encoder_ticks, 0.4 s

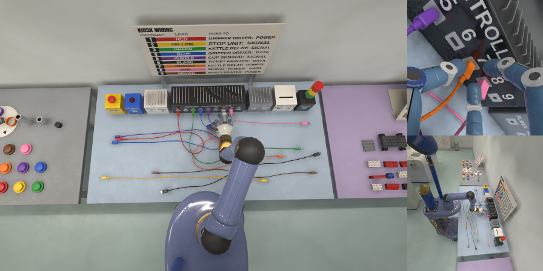R joints 23 55 11 126 -13 -66 51, 613 -68 74, 92 0 -39, 19 -88 44, 24, tips 0 -20 147, 17 10 146, -19 9 147. Torso joints 590. Base. Camera 189 39 1264, 26 0 -97, -3 -100 0
2309,2679,2176,3481,1904,1300,2633,24,0,-20,147,17,10,146,-19,9,147,590,0,0,2048

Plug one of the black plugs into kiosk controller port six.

2366,2624,2127,3571,1581,1311,2645,32,0,-24,147,21,12,146,-21,12,147,590,0,0,2048
